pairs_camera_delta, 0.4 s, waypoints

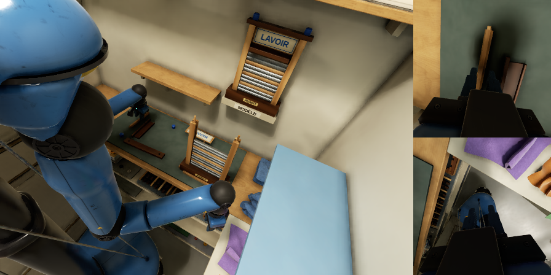R 11 318 705, -16 70 70, 21 72 -67, 26. L -405 -130 1149, -29 46 84, 81 58 -3, 24. Base. Camera 1696, 15 -70 -70

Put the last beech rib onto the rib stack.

R: position x=+0 y=+0 z=+0 | L: position x=-9 y=+13 z=+27 | base forward=+0 left=+0 turn_left=+0.0
